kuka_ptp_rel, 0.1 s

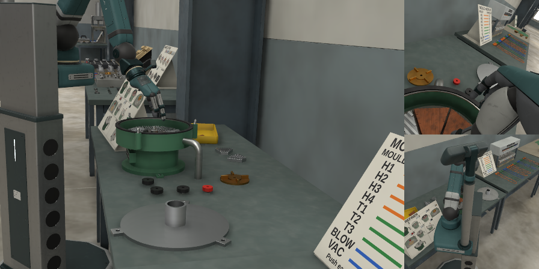R joints 94 31 128 -20 28, 50 -511 196, 27 -16 -95, -44 -90 3, 41, tips 15 8 124, 15 85 126, 6 43 74. Torso joints 705. Base. Camera -1051 -1524 482, 78 59 -23, 61 -79 4

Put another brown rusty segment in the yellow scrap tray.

PTP_REL {A1 0.26, A2 1.14, A3 0.42, A4 -2.14, A5 3.29}
GRIP(41.8)
